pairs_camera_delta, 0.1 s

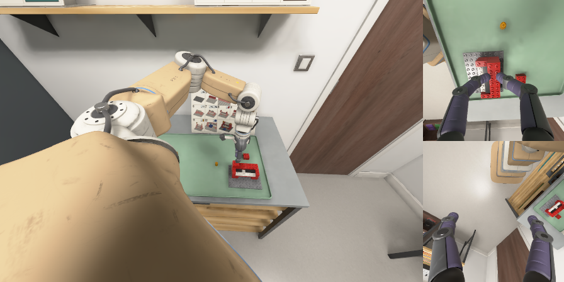R 332 213 64, 0 70 72, -53 -61 59, 126, tips 0 -74 146, 0 74 147. L 120 76 662, 0 69 72, 8 -72 69, 9, tips 0 13 146, 0 -13 147. Base. Head 58 46. Camera 651, 0 -70 -72

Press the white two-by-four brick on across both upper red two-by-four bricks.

R: position x=+1 y=+1 z=-1 rotation rx=+0.0 ry=+0.1 rz=-0.1 | L: position x=+0 y=+0 z=-1 grip=-1 thumb thumb_x=+0 thumb_y=+0 thumb_z=+0 index index_x=+0 index_y=+0 index_z=+0 | base forward=-21 left=+12 turn_left=-1.2
